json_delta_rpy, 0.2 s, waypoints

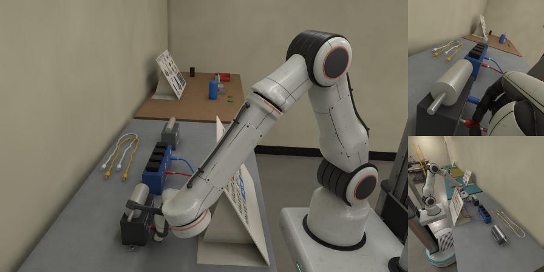R 560 -23 892, 32 -22 -92, -16 -97 18, 0, tips 24 51 154, 27 79 157, 9 64 89, -15 61 80, -31 59 73. Base. Camera 479 699 1509, -5 -91 -41, -100 4 3

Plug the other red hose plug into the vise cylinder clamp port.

{"arm": {"position": {"x": 10.0, "y": 0.0, "z": 0.7}, "rotation": {"roll": 0.0, "pitch": 0.0, "yaw": 0.1}, "thumb": {"thumb_x": 3.8, "thumb_y": 19.1, "thumb_z": -9.5}, "index": {"index_x": 3.3, "index_y": -19.0, "index_z": -12.0}, "middle": {"middle_x": 0.0, "middle_y": 0.0, "middle_z": -0.7}, "ring": {"ring_x": 0.0, "ring_y": 0.0, "ring_z": -0.9}, "little": {"little_x": 0.4, "little_y": 0.0, "little_z": -0.7}}, "base": {"forward": -0.1, "left": -0.1, "turn_left": 0.0}}
